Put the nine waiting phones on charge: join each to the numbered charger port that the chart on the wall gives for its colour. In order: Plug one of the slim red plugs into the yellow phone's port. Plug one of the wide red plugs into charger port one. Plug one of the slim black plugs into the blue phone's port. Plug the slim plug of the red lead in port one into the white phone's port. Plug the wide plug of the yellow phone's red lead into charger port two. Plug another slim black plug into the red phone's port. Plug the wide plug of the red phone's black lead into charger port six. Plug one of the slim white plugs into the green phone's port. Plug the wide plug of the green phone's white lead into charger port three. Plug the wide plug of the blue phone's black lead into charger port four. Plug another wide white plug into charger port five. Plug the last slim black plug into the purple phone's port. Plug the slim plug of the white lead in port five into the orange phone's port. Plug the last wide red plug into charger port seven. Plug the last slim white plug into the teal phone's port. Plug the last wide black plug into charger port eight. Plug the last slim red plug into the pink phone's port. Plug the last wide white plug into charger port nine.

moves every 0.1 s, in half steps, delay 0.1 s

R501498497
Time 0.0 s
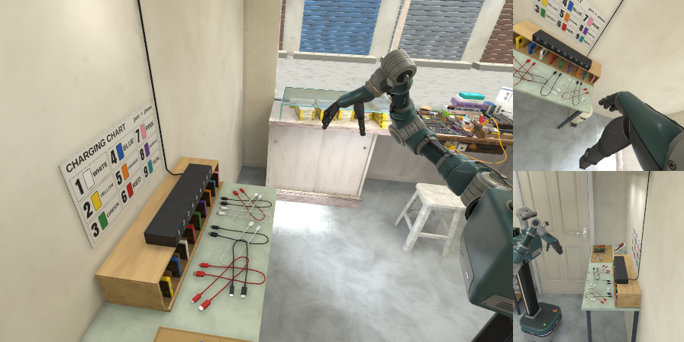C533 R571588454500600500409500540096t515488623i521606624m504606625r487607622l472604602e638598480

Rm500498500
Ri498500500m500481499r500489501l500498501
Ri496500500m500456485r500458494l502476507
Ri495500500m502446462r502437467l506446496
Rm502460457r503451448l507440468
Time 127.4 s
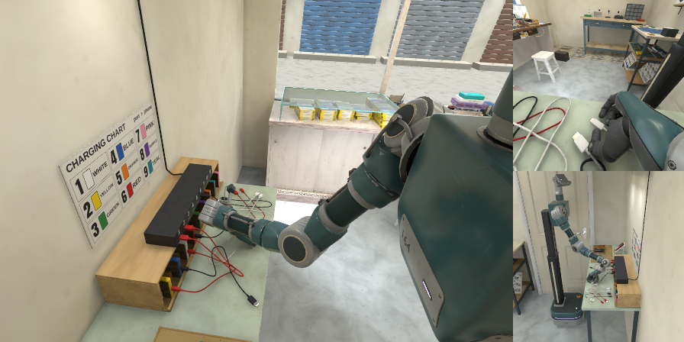C533 R505683433516585550595500468011t518528606i518566607m506543574r490541566l479539560e532621366

Rt500504500i501495500
Rt500503500i501495500
Ri500495500
Rt499502500i500495500
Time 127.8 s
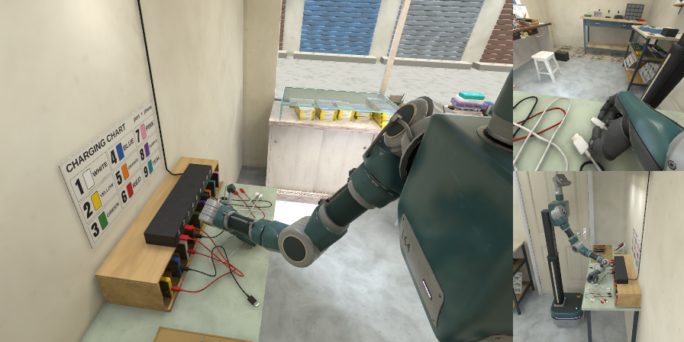C533 R505683433516585550595500468004t518533606i519560608m506543574r490541566l479539560e532621366

Rt500499499i500499499
R502498496t500502498i501497498m500500498r500500498l500501498
R500490497t500505497i501495497m500500497r500500497l501500497
R500480497m500500497l501500497
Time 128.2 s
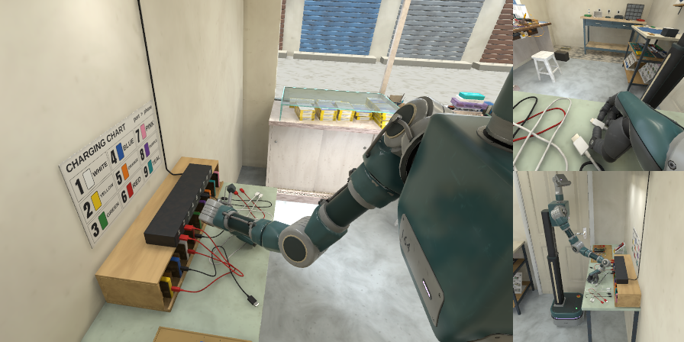C533 R505683433516585550595500468003t518533606i519558607m506543573r490541565l479539558e532621366

R502476496t500503499i500496499m500500497r500500497l501501497
R503476498t500502500i500497499m500500497r500500497l500500498
R503476498m500500497l500500498
R502480499m500500497r500501497l500501498
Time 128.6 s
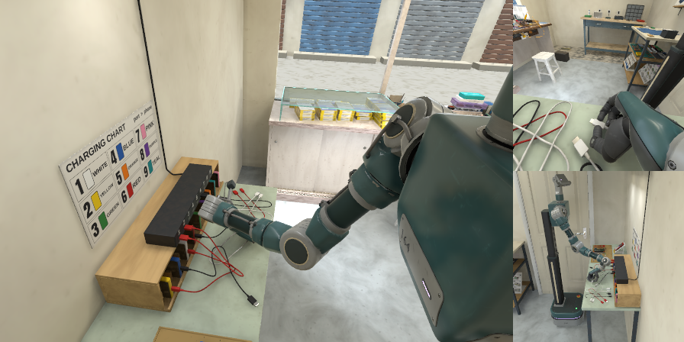C533 R505678433516585550595500469002t517534606i518558608m506543569r490540561l479540555e533622365

Rt501502499
R502496499
Rm500501499r500501499
hold
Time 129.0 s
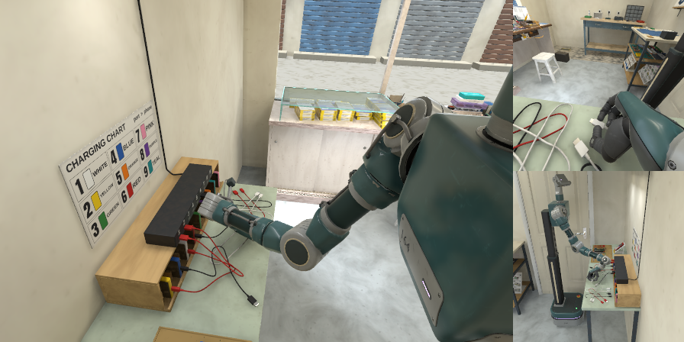C533 R505676433516585550595500469002t518534606i518558608m506543566r490541559l479541553e533622364

hold
hold
R506490498501498507500
R510480497504494518500
R513478497505486532500
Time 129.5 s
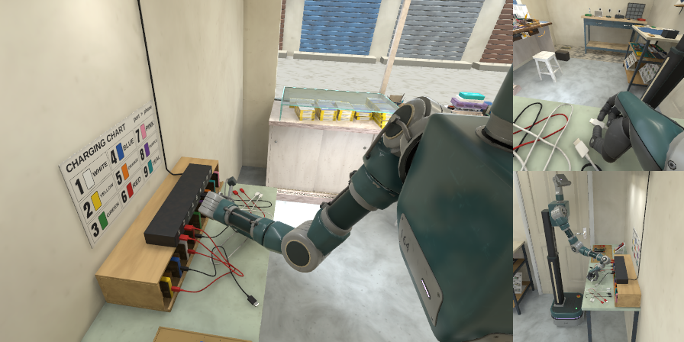C533 R505675433513585550595503469002t518534606i518558608m506544565r490542558l479541553e534622364

R513478497506478543500i501496498l500500499e574532459
R513480500509470549500t500503499m500500499r499500499e602534470
R510482503509468554500t500504498i501495497m500501498r499501498l500501499e620530487
R507484502508464558500t500505498i501494497l500501499e625520493
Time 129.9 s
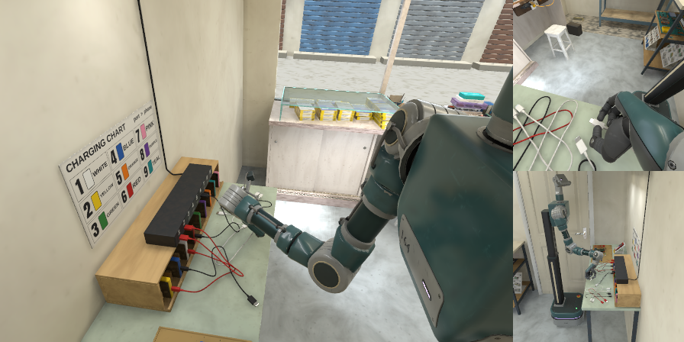C533 R506671433479582554593533486002t518534606i519558608m506544565r490542558l478541552e549629356

R504486505508464558500e618510485
R502486503506460556500t501506497i501493496m500500499l500500499e609502483
R501486504505460555500e602496488
R501486507505458552500t501507497i502492496e599490503
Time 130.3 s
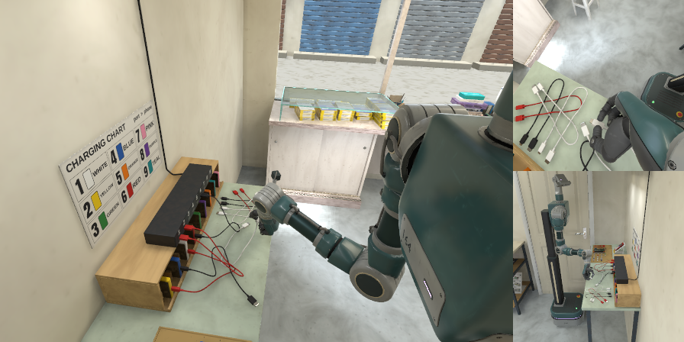C533 R505668434437562546574567510002t518534606i518558607m506545563r490543556l478542551e572631353

R499488511505456547500e600484526
R497490512502456542500e608472562
R497492512500456538500e611458595
R496492511496456531500e596450605
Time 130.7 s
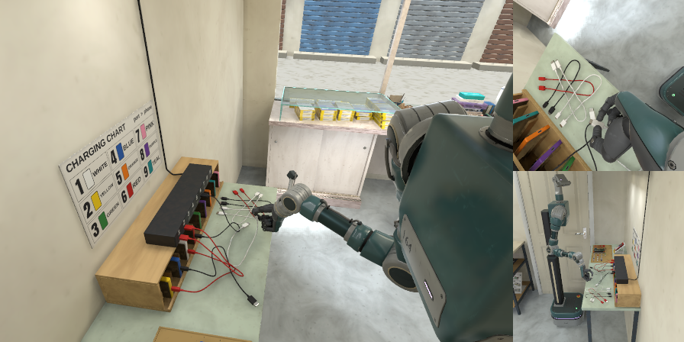C533 R503664435410537524543585530002t518534606i520557608m506545563r490543556l478542551e593628357

R494492512496454527500e570448608
R488492514492452522500
R485492517488448517500
R482490519483444511500
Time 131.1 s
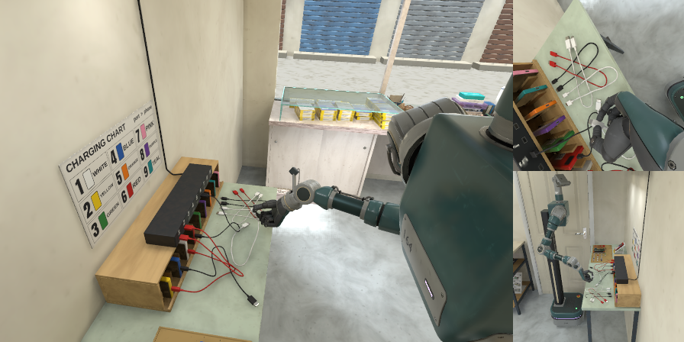C533 R501662436402520492516592535002t518534606i520557608m506545563r490543556l478542551e608618378

R478490520480440503500
R471490518473440496500
R467488516470442488500
R466490515467446481500
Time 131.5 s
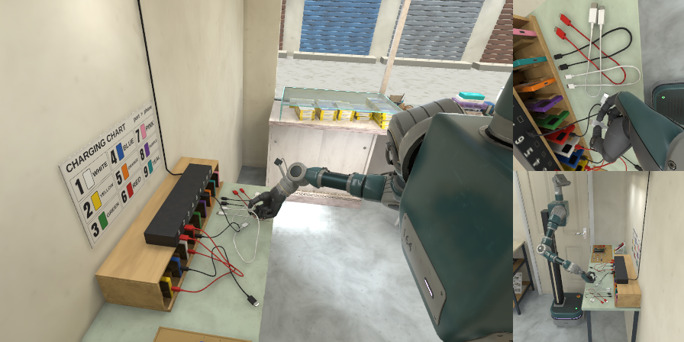C533 R496660438414514451503597523002t518534606i520557608m506545563r490543556l478542551e602609400

R466494515464452475500
R464498513472464474500
R458504508480478475500
R442522500490490485500t502506497i500494497r500500499
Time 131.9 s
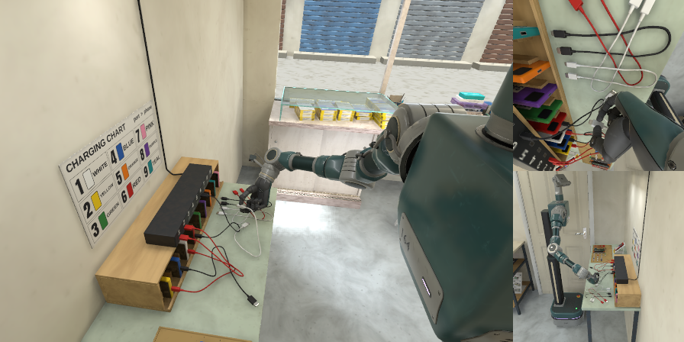C533 R489660440435512425514599503002t518534606i520557607m506545563r490543556l478542551e576603416

R424534494t502507497
R422534485i501493496
R428524483502500499500t501508496
R442516475t501509496
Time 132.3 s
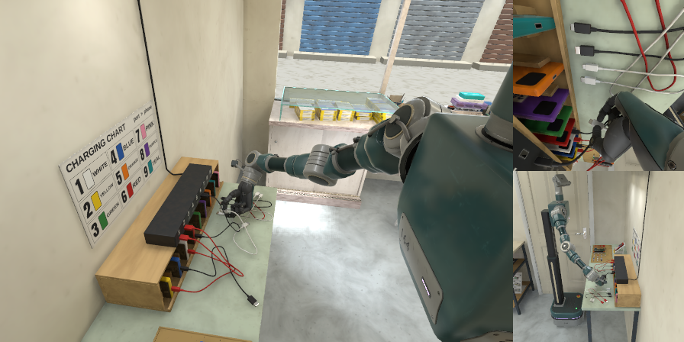C533 R475666440437512423518598500002t519534606i519556607m506545563r490543556l478542551e550600416

R450510463502500499500
R465508456t501507497i500493497
R479500458t501505498i500496498
R494496467t501504498m500500501r500500501l501500501
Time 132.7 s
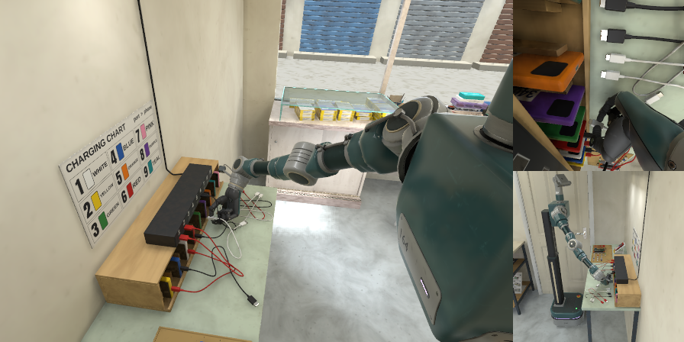C533 R464669433438513423519598501002t519534607i519557608m506545563r490543556l478542551e536597412

R501496482
Rt499504498m500500502r500500501
Rr500500501
R503496495
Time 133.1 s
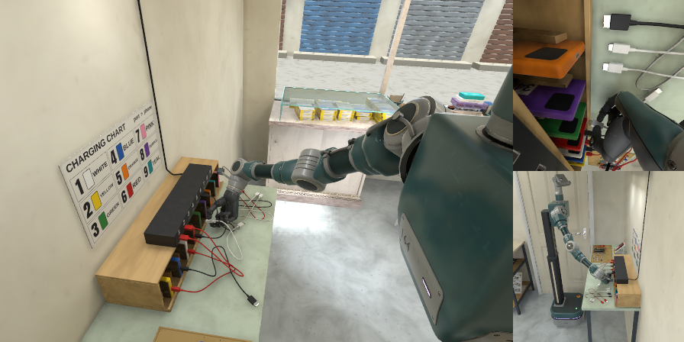C533 R464669431437513423519598501002t518534607i519557608m506545564r490543557l478542552e541601411

hold
R503496495t500505498l500500501
R496500495i500495498
R489506493m500500499r500500499l500500499
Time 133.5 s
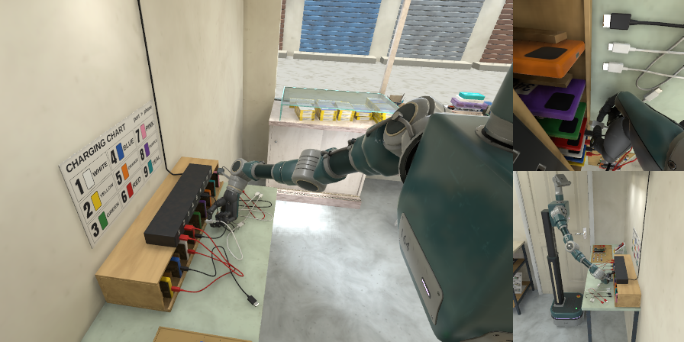C533 R464669431437513423519598501002t517534606i519557608m506545565r490543558l478542552e542601411

R488504494
R491500495
R495494497m500500499
R498494494
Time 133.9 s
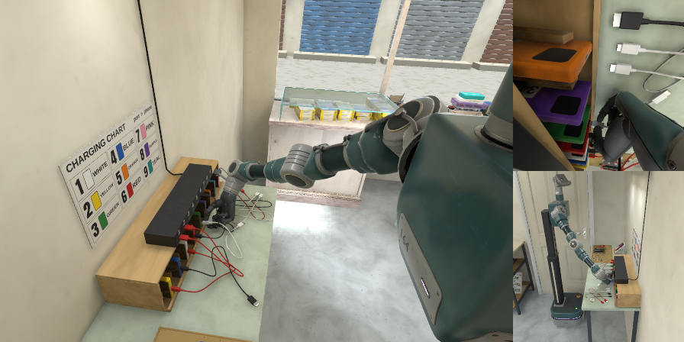C533 R461670431437513423519598501002t517534607i518557608m506545564r490543557l478542551e534597410

hold
R502494493e484486500
hold
hold
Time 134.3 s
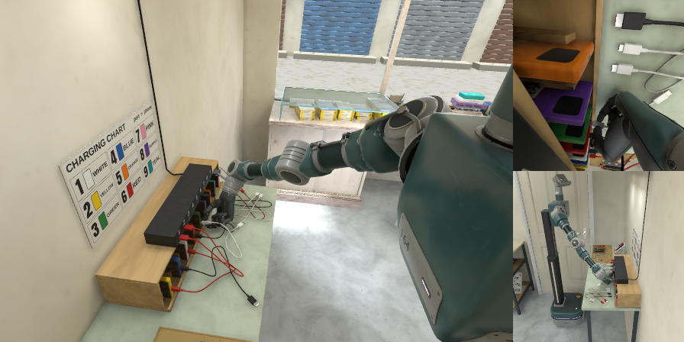C533 R460670431437513423519598501002t517534607i518557609m506545563r490543557l478542551e530595410

hold
hold
R509494493e524518501
R515496490e545532502
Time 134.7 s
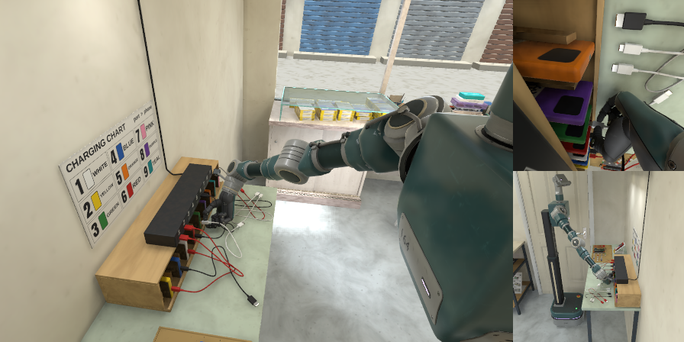C533 R460670431437513423519598501002t517534607i518557609m506545563r490543557l478542551e529594410

R521496488i501495497e554534503
R521496488m500500501l501500501e541524503
R514494492
R508496494r500500501
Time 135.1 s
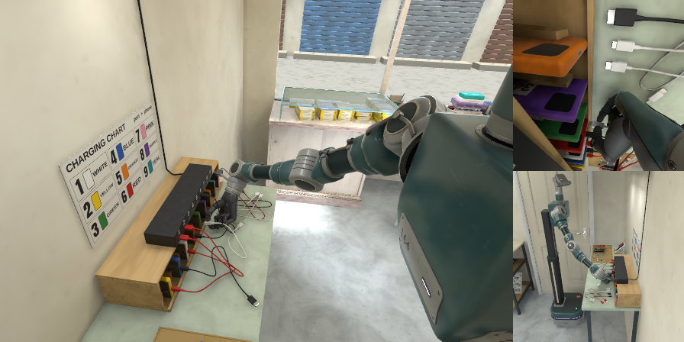C533 R463670430437513423519598501002t517534607i518557609m506545564r490543557l478541552e540601411

hold
hold
Rm500500501
hold
R503494495
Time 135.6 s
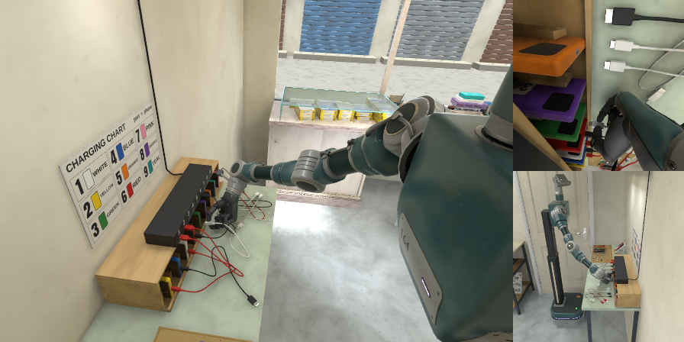C533 R463670429437513423519598501002t517534607i518557609m506545564r490543558l479541552e541601411

R505494493
R505494493
hold
hold
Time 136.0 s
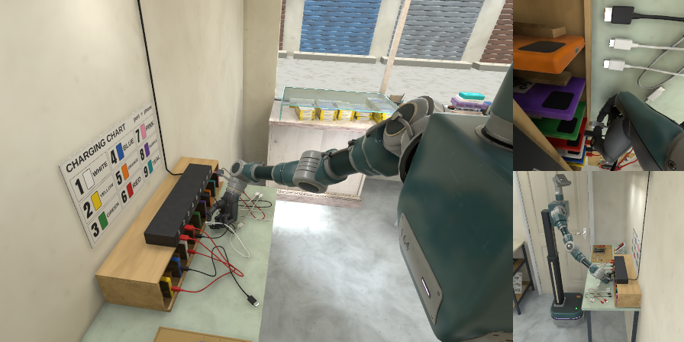C533 R463669429437513423519598501002t517534607i518557609m506545565r490543558l479541552e543602411

hold
R495500507
R491502515i501494497
Rm500500499r500500499e408436499
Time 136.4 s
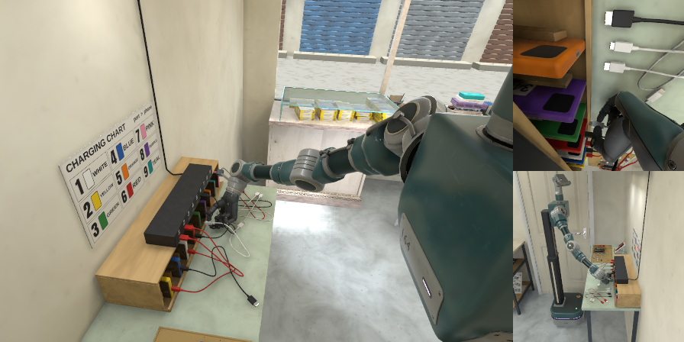C533 R463670431437513423519598501002t517534607i518557609m506545565r490543558l479541552e540601411

R499496496t501507497i501493496l500500499
Rt501506498i501494497m500500498r500501498
hold
hold
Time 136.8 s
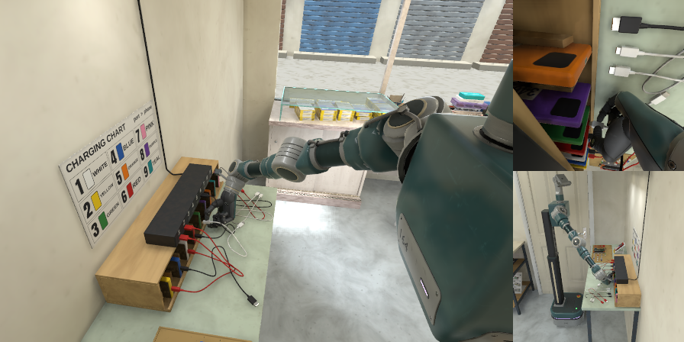C533 R461670432438513423519598501002t517534607i518557609m506545563r490543556l478541551e528592411

hold
R509496493e531524501
R515496490e561544503
R525496490t501505497i501495497m500500501r500500501
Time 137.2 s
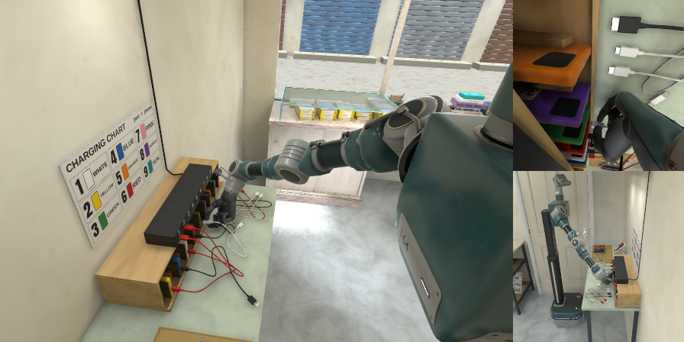C533 R462671431437513423519598501002t517534607i518557609m506545563r490543556l478541551e530594411

R524494489r500499501l500500501
hold
R505494493t501505498m500500501
R501496494
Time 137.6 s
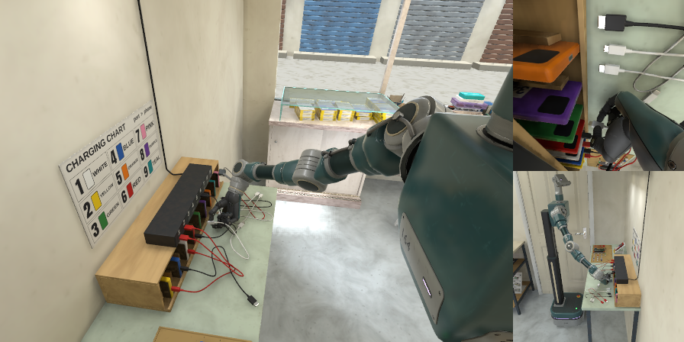C533 R465670431437513423519598501002t517534607i518557609m506545564r490542557l478541552e542601411

hold
R503496495
hold
hold
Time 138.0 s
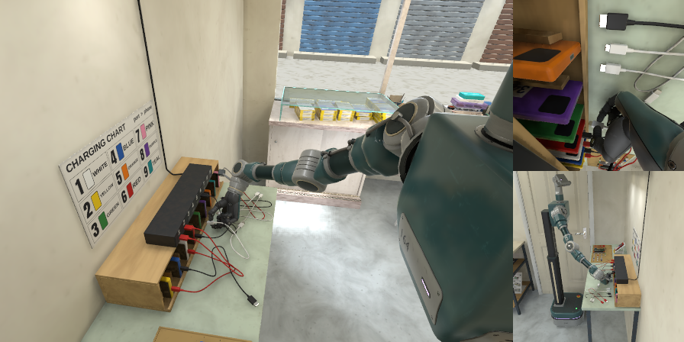C533 R465670430437513423519598501002t517534607i518557609m506545564r490542557l478541552e542601411

R490496503m500500501r500500501
R482496506i501494497r499500500e400436500
Rt500506497m500500499r500500499e412438498
Rt501507497i502493496r500501499l501500499
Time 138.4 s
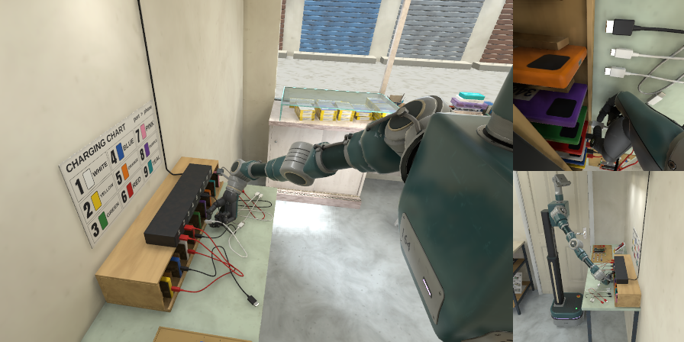C533 R462670432437512423519598501002t517534607i518557609m506545565r490542557l478541552e533596411

Ri501494496r500501499
Rt501506498i501494497
hold
Rt501506497
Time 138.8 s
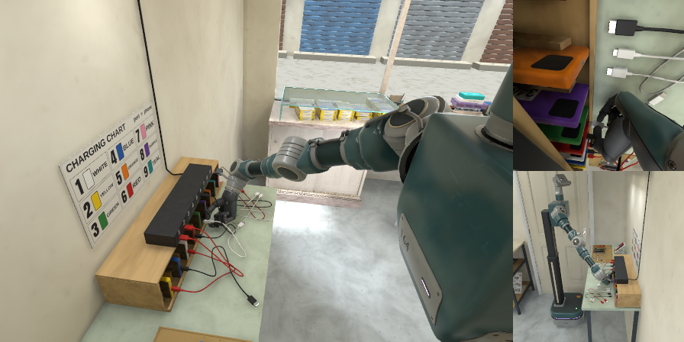C533 R462670432437513423519598501002t517534607i518557609m506545563r490543556l479541551e528592411

Re494494499
R505494491
Re493492501
hold
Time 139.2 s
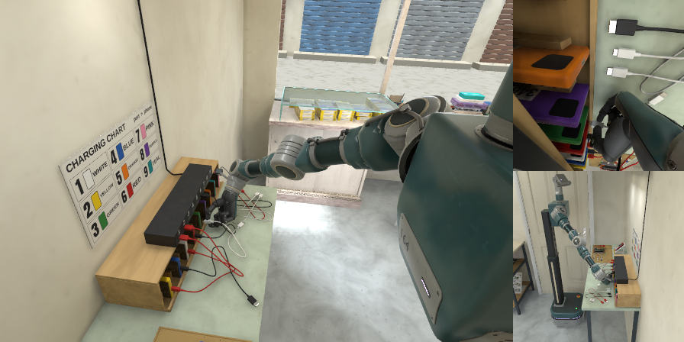C533 R462670432437513423519598501002t517534607i519557609m506545563r490543556l479541551e527591411

hold
R504494492
R502494493e517516502
R501494494t501505498i501495497e528526500
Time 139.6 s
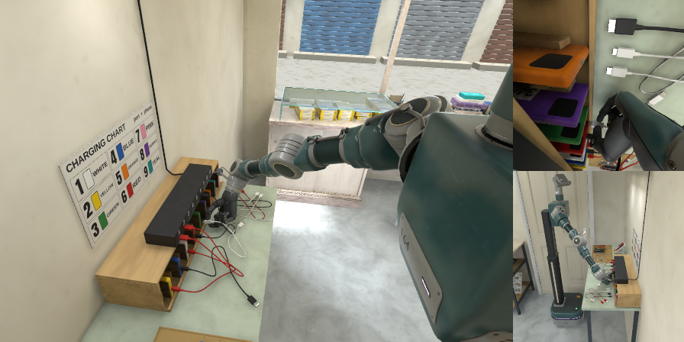C533 R462670432437513423519598501002t517534607i519557609m506545563r490543556l479541551e526590411

hold
Rl500500501
Rm500500501r500499501
R504494492
hold
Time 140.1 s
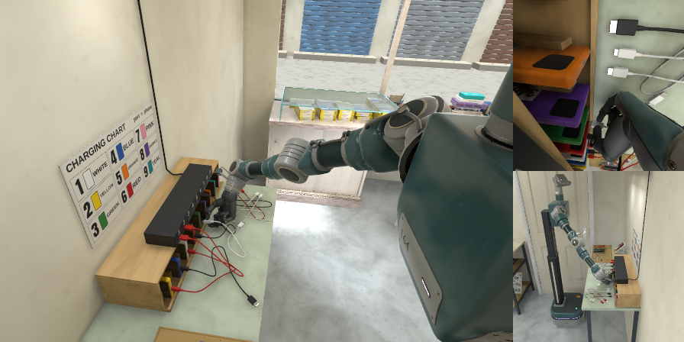C533 R462670432437513423519598501002t518534607i519557609m506545564r490543557l478541552e530593411

R508494494501500502500e522516503
R517490489e568546505
R526488484e585550504
R526488484t501506497i501494497e559532504
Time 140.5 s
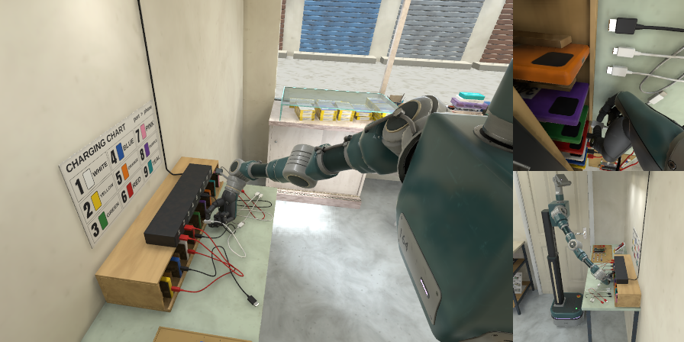C533 R463670431438513423519598502002t518534607i519557609m506545564r490542557l478541552e536598411

R513490490t501505497i501495497m500500499r500501499e518510504
Rt500504498m501500500
Rr500500501
Rm500500501r500499501
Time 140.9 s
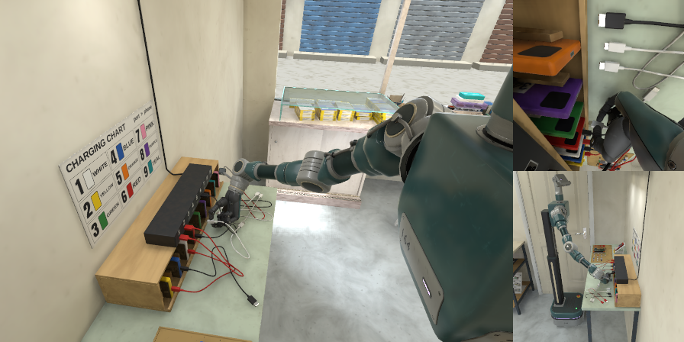C533 R465669430437513423519598501002t518534607i519557609m507545564r490543557l478541552e545602411

hold
hold
R504496499
R503498500
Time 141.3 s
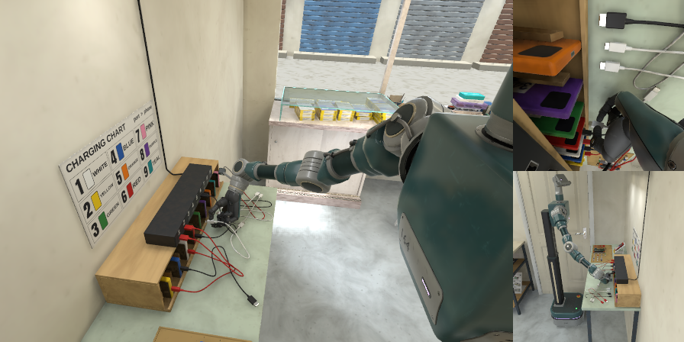C533 R465669430437513423519598501002t517534607i519557609m507545565r490542558l478541552e545602411

hold
hold
hold
R503496495
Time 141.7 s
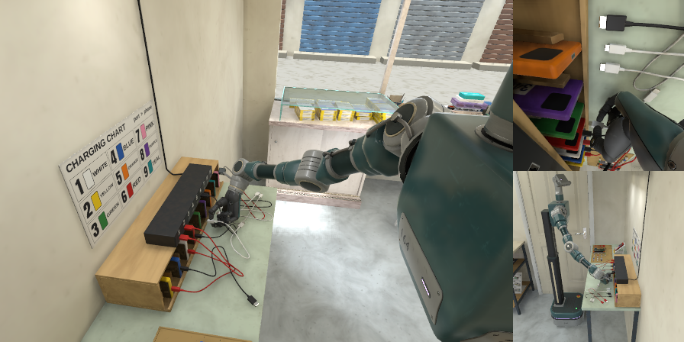C533 R465669431437513423519598501002t517534607i519557609m507545565r490542558l478541552e544602412

R502496493 B500499500
R503496490 B500497500
R503496485 B500495500
R503498482 B500493500
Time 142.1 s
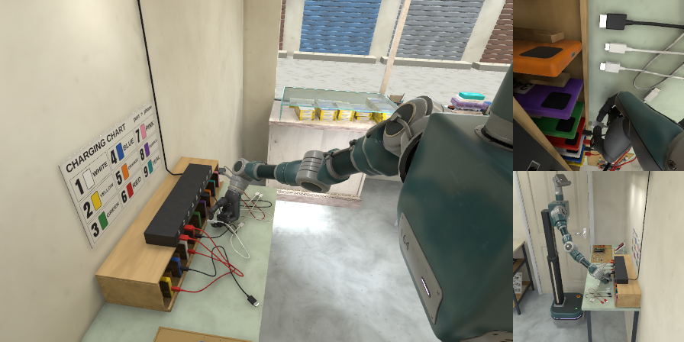C533 R465669430437513423519598502002t517534607i519557609m507545565r490542558l478541552e545602412

R503498478 B501491500
R500498474 B501488500
R500498472 B501487500
R501498469 B501486501
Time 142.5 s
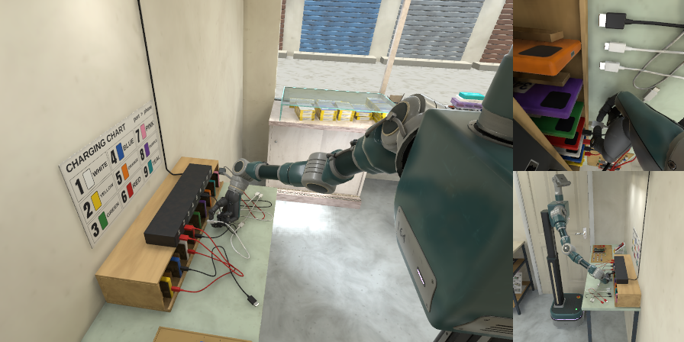C533 R465669430437513423519598502002t517534607i519557609m507545565r490542558l478541552e549605414

R501496466 B501485500
R500496462 B501484500
R500498464 B501483500
R501498463 B501483501
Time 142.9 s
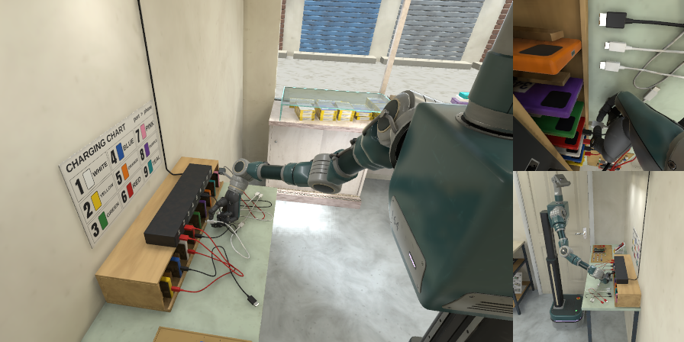C533 R465669430437513423519598502002t517534607i519557609m507545565r490542558l478541552e554608419

R499498463 B501483500
R501500463 B501483500
R500498464 B501484500
R501498466 B501484501
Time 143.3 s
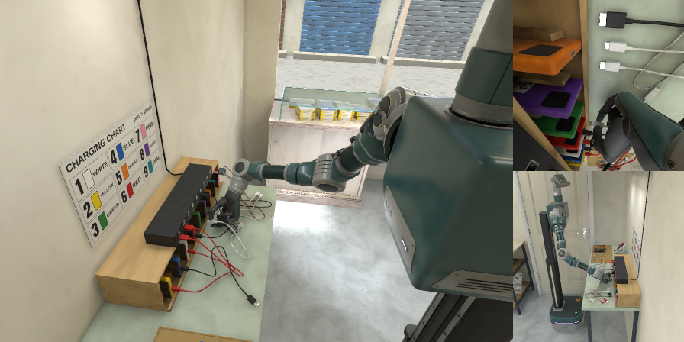C533 R465669430437513423519598502002t517534607i519557609m507545565r490542558l478541552e559611424

R500498467 B501486500
R500498472 B501487500
R500498474 B500489500
R501498476 B500490500
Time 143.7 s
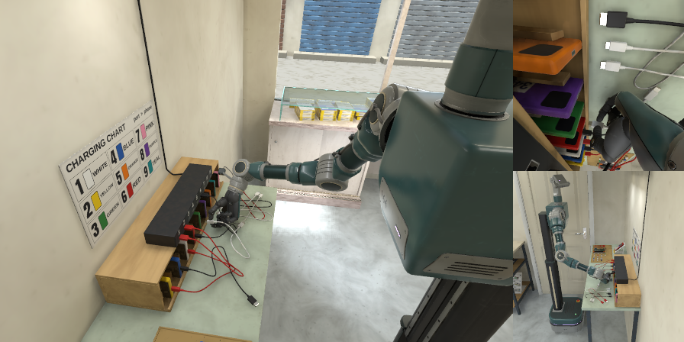C533 R465669430437513423519598502002t517534607i519557609m507545565r490542558l478541552e562613428

R502498480 B500492500
R502498486 B501494500
B501496500
R501498494
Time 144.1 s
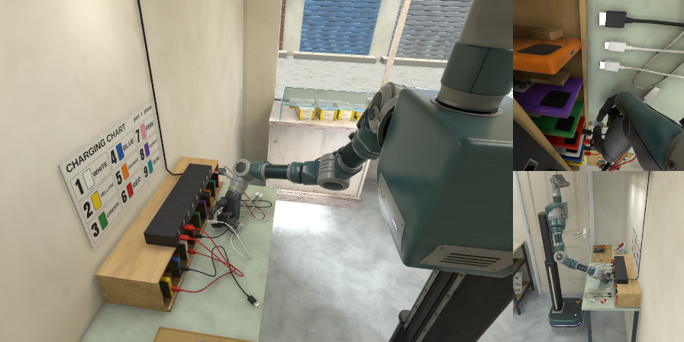C533 R465669430438513423519598501002t517534607i519557609m507545565r490542558l478541552e563614430

hold
hold
hold
hold
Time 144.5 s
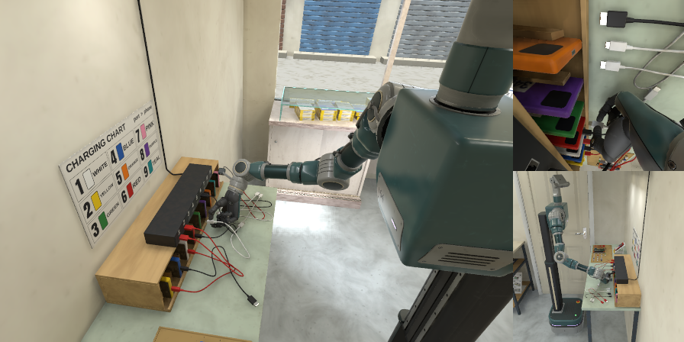C533 R465669430438513423519598502002t517534607i519557609m507545565r490542558l478541552e563614431

hold
hold
R492506499t501505498
R480512501i501494497r500500499
R477510500m500500499r500501499
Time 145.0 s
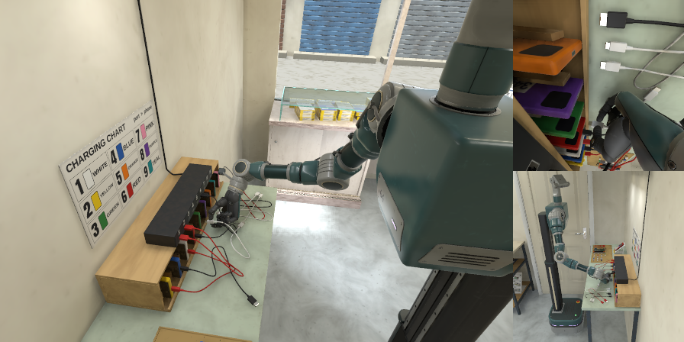C533 R465669430437513423519598501002t517534607i519557609m507545565r490542558l478541552e563614430

R484502502l500500499
R493498501r500501499
R494496499500500500500m500500499
R494498499
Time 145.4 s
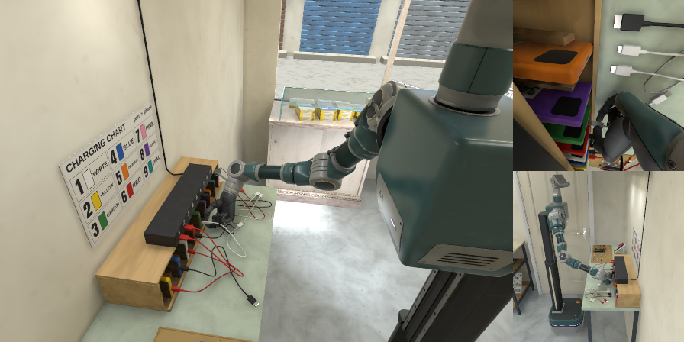C533 R461670431438513423519598501002t517534607i519557609m507545564r490543557l478541551e557613430

R494498499
R494496499t501506497
R493496498t501507497i500493496
R494496499t502508496i501492495
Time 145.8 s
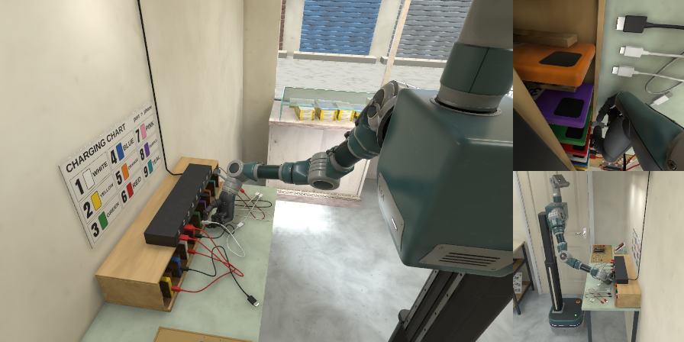C533 R460671431438513423519598501002t517534607i519557609m507545563r490543556l478541551e556613430

R496496498t502509496i502491495
Rt502510495i502490494
Rt502511494i502489493
hold
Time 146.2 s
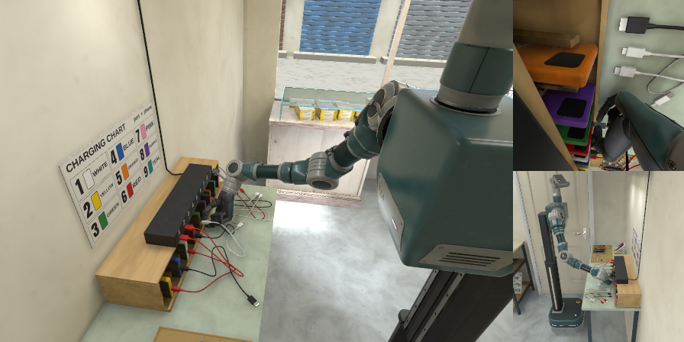C533 R459670432438513423519598501001t517534606i519557609m507545563r490543556l478541551e555613430

R500496497t502510495
R506496498i499490494
R514496499
R520496509t502507497i498491495
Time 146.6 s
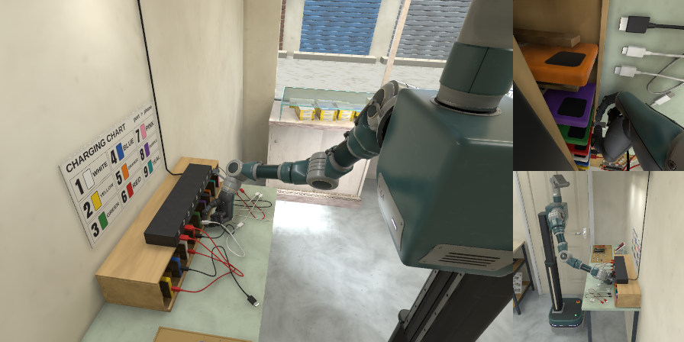C533 R459670432438513423519598501001t517535606i522557609m507545563r490543556l478541551e555613430

R527492522t502504498i499494496r499500499
R538488529t502504498i500495497
R551484529m500500501r500500501l501500501
R566478519
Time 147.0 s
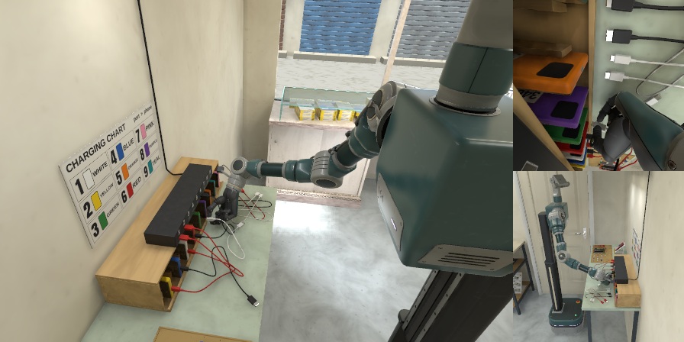C533 R464669435438513423519598501002t518534607i518557608m507545563r490543556l478541551e560612432

R580474511r500499501
R590472500
R589472493t500506497i501495497
R578482486510500500500i501494497r500500499
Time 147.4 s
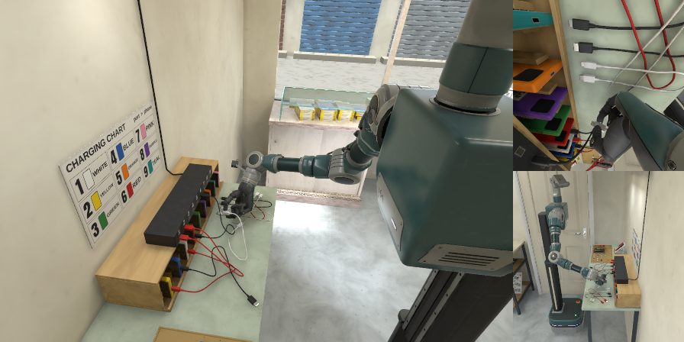C533 R479664439437513423519598502002t518534607i518557608m507545564r490542557l478541552e576611435

R566492483523498500500t500507497i501493496m500500499r500501499l500500499
R559498481537498499500t501506497i501494497
R559500478547496498500t501505498i501495498
R560502473554496498500m500500501l500500501
